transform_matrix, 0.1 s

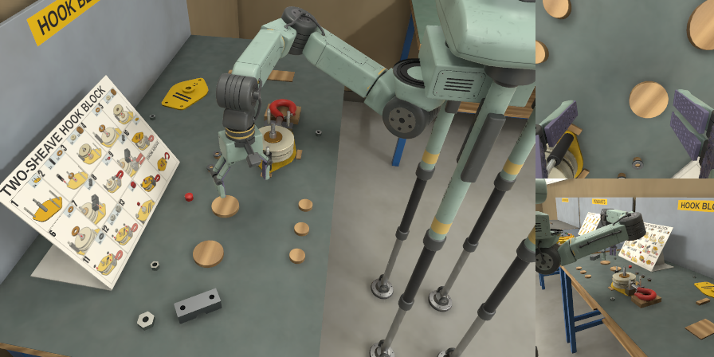R 607 225 934, 0 0 -100, 82 58 0, 104. Base. Camera 421 901 1603, 13 -72 -68, -98 -18 0
matrix: -0.577 0.817 -0.002 0.607 0.817 0.577 -0.001 0.225 0.001 -0.002 -1.000 0.934; gripper: 0.104
base: 0.000 0.000 0.000

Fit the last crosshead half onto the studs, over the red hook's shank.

matrix: -0.578 0.816 0.004 0.614 0.816 0.578 0.006 0.278 0.002 0.007 -1.000 0.930
